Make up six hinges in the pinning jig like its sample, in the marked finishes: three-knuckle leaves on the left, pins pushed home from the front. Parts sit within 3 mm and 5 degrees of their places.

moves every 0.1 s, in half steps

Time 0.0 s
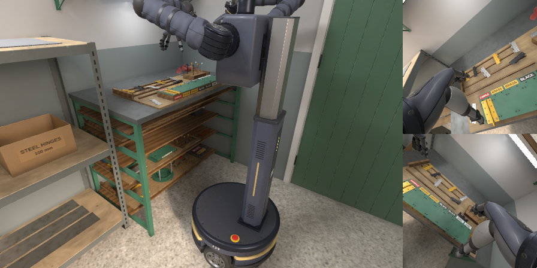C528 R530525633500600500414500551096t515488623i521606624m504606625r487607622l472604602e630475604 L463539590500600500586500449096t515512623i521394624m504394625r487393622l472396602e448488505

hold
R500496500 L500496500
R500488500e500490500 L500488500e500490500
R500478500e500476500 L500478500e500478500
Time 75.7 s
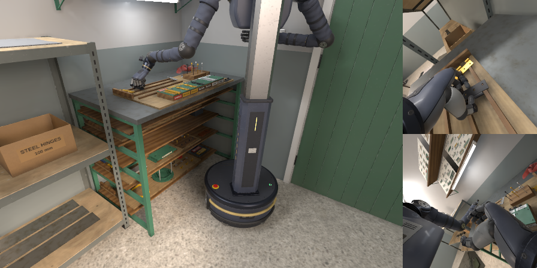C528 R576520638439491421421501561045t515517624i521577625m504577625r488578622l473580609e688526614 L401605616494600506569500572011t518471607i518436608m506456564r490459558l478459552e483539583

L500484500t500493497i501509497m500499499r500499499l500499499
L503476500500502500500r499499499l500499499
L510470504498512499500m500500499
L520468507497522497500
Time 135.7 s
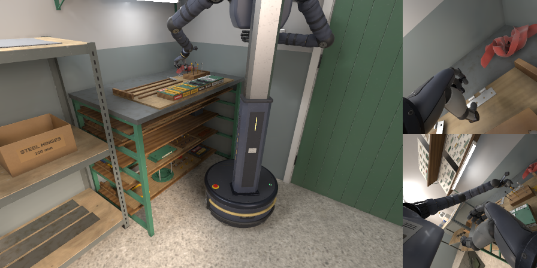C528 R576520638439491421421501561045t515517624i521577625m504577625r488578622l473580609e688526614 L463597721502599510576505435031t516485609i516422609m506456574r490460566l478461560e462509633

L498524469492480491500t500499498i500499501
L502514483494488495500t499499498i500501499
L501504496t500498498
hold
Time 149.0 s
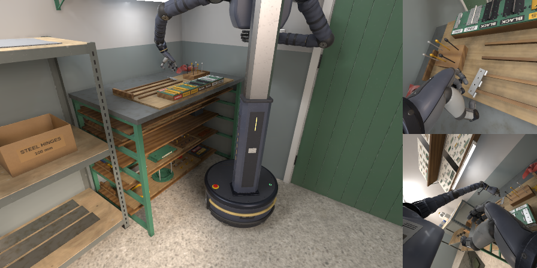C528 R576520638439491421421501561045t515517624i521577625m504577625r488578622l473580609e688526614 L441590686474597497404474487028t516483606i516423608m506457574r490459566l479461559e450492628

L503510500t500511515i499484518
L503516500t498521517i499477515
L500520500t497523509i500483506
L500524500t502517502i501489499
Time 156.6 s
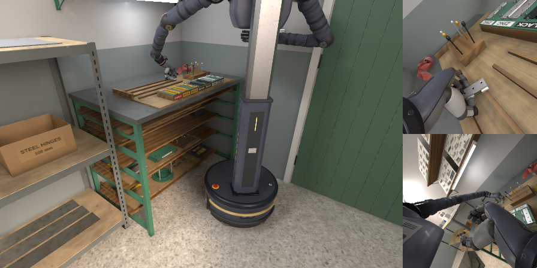C528 R576520638439491421421501561045t515517624i521577625m504577625r488578622l473580609e688526614 L448606682505600494423500436017t517476606i517432608m507457567r490460559l479460554e454505623

Lm500499498r500499498l500499498
hold
hold
L500496500r500499500
L500492500m500500501l500500501
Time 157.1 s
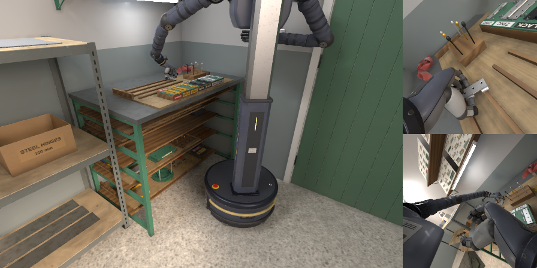C528 R576520638439491421421501561045t515517624i521577625m504577625r488578622l473580609e688526614 L448605682505600493423500436017t517476606i517432608m506456565r490459558l478459553e454505623

L500484500r500499501
L501476498498502499500m500500502r500500502
L510472495497510500500l501500501
L518470489496520502500
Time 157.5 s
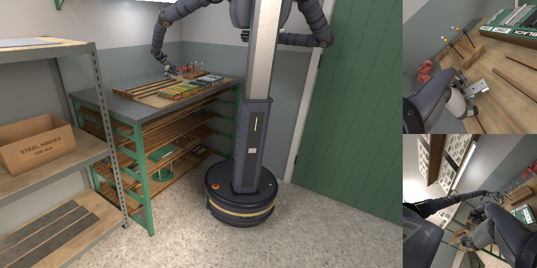C528 R576520638439491421421501561045t515517624i521577625m504577625r488578622l473580609e688526614 L449600681505600492419499441017t517476606i517432608m506456567r490459560l479459554e451501621

L529466485493534502500
L537464482490546502500
L545462479487552502500
L551458475486558501500
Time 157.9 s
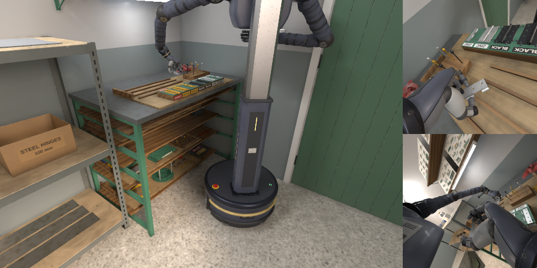C528 R576520638439491421421501561045t515517624i521577625m504577625r488578622l473580609e688526614 L457592676498599484404494473017t517476606i517432608m506456567r490459560l479459554e449494623

L554458475486560501500
L554460478487562499500
L555464479487562499500
L558466479487560499500e511484533
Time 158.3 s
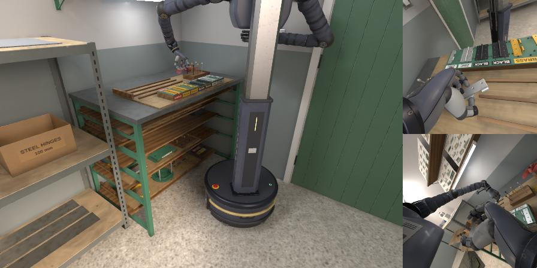C528 R576520638439491421421501561045t515517624i521577625m504577625r488578622l473580609e688526614 L469584671489597478402493520017t517475606i517432608m506456567r490459560l479459554e449490627

L558468479489560498500e514486539
L558470482488562495500
L560474483488562495500
L560478483490560496500
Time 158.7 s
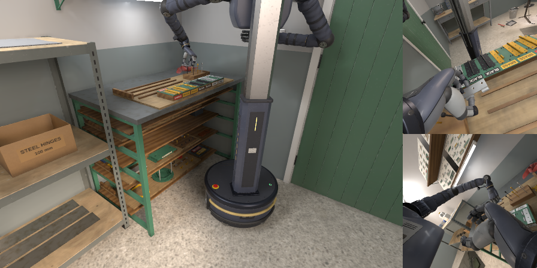C528 R576520638439491421421501561045t515517624i521577625m504577625r488578622l473580609e688526614 L481578667481596478422499563017t517475606i517432608m506456567r490459560l479459554e453487635

L560482486491560495500
L562486487491560495500
L563490489491560495500
L562496490492560493500
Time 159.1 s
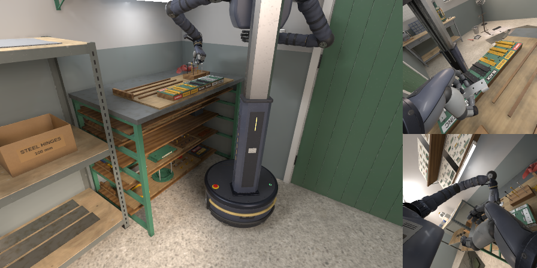C528 R576520638439491421421501561045t515517624i521577625m504577625r488578622l473580609e688526614 L493575665475595482454505588017t517475606i517432608m506456567r490459560l479459554e460488644

L562502493494560492500
L565506496497560492500
L565514499499560492500
L567522500499560492500
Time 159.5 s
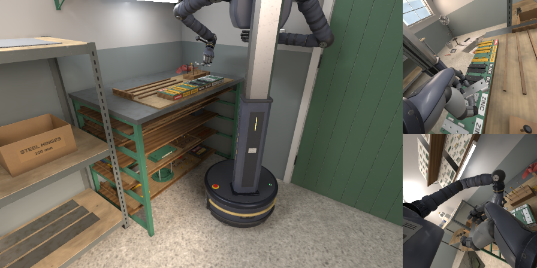C528 R576520638439491421421501561045t515517624i521577625m504577625r488578622l473580609e688526614 L509577664475597492505509599017t517475606i517432608m506456567r490459560l479459554e471492654

L568530504501560490500
L567538508504560490500e569518537
L566546510506556490500
L559550512508550491500
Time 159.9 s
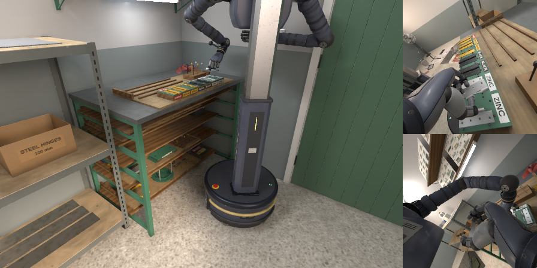C528 R576520638439491421421501561045t515517624i521577625m504577625r488578622l473580609e688526614 L524587667482598505548504588017t517475606i517432608m506456567r490459560l479459554e486497662

L542550510507536492500
L522546506505520494500
L509528502503508497500
L502508501
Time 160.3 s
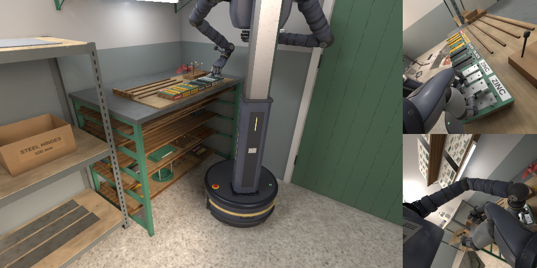C528 R576520638439491421421501561045t515517624i521577625m504577625r488578622l473580609e688526614 L529595668486598510560500580017t517475606i517432608m506456567r490459560l479459554e494502663

hold
hold
L500504497506500505500
L500510497509500511500
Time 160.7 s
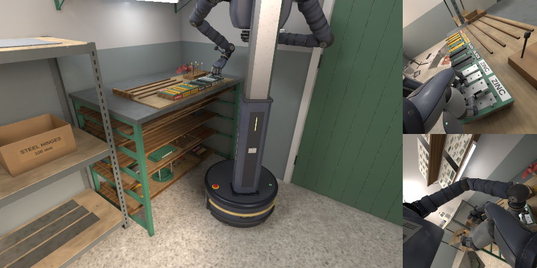C528 R576520638439491421421501561045t515517624i521577625m504577625r488578622l473580609e688526614 L528596668483598513560500580017t517475606i517432608m506456567r490459560l479459554e495502663

L500508497506500508500
L499502502
L497502503
L496502502
